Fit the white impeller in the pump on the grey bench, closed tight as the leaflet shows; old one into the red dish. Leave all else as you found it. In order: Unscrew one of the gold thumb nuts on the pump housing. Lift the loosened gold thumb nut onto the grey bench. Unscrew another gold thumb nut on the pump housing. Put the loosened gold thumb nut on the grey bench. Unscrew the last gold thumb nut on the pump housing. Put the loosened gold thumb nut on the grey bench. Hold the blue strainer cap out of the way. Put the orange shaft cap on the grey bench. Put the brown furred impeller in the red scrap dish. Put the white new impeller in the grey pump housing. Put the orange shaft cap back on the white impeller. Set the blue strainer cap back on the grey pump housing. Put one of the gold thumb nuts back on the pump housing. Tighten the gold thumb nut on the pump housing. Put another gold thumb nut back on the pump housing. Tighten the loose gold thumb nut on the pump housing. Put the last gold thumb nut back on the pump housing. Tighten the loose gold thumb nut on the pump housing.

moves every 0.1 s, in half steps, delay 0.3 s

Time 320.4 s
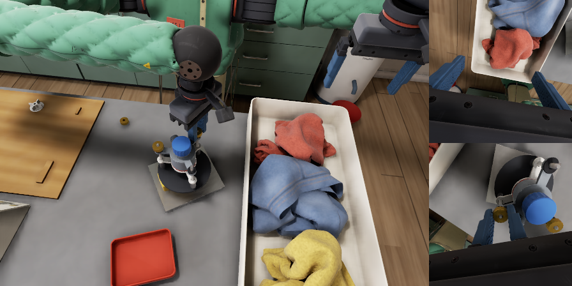C555 R495625342499600500448500415022e373572375 L573587344500600500401500511110e660588414

R496498500500386500500
R496498500500390500500
R496498500500390500500e507538487
R496498498500388500500
R496498498498388500500e507534489
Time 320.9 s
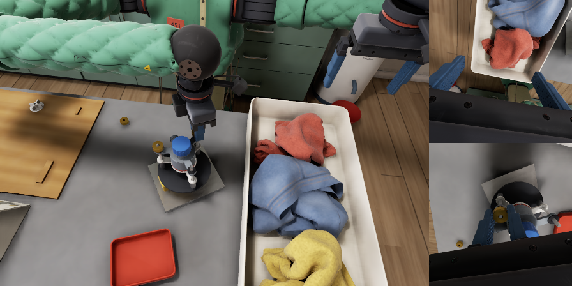C555 R495625343500600500542500409022e373581372 L572587344500600500401500511110e660588414

R496498498498388500500
R496498498498388500500e511532489
R496498498498390500500
R496498498498388500500e509530491
R498498498498390500500
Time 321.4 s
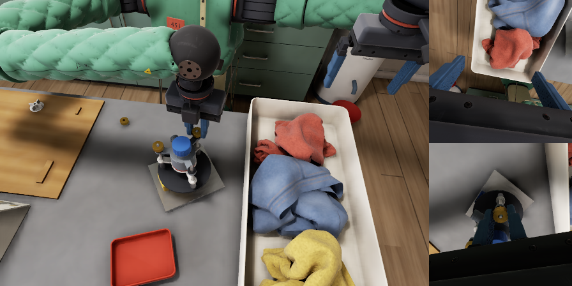C555 R495625343500600500599500485022e373590370 L572587344500600500401500511110e660588414

R498498498498414500500
R498498498498454500500
hold
hold
hold
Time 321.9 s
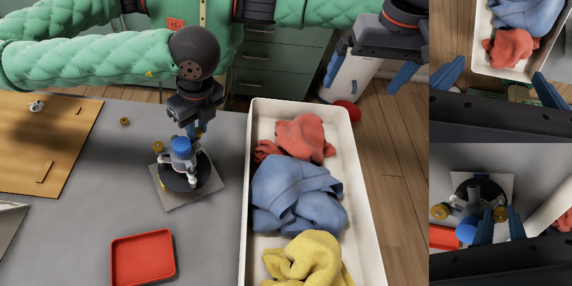C555 R495625343500600500572500569022e374596368 L572587344500600500401500511110e660588414

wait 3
R498498500498500500515
R498498500498500500511
hold
hold
R498496502500506500500
R498496502500542500500e502492500
